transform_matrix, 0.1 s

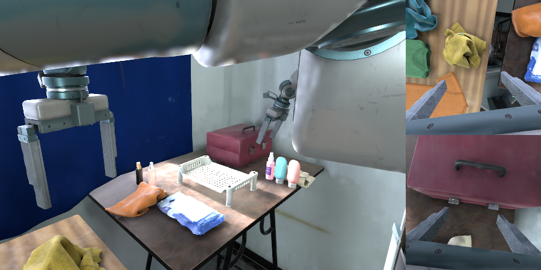R 363 -692 125, 33 -9 -94, -26 -97 0, 113. L 483 199 243, 0 0 -100, 0 -100 0, 128. Base. Camera 70 454 461, 47 -84 -27, -87 -49 1
right matrix: 0.907 -0.259 0.333 0.363 -0.242 -0.966 -0.094 -0.692 0.345 0.004 -0.938 0.125; gripper: 0.113
left matrix: 1.000 0.000 -0.002 0.483 0.000 -1.000 0.002 0.199 -0.002 -0.002 -1.000 0.243; gripper: 0.128
base: 0.000 0.000 0.000

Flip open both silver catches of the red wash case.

right matrix: 0.940 -0.259 0.222 0.371 -0.252 -0.966 -0.061 -0.694 0.231 0.001 -0.973 0.123; gripper: 0.105
left matrix: 1.000 0.000 -0.001 0.483 0.000 -1.000 0.001 0.199 -0.001 -0.001 -1.000 0.243
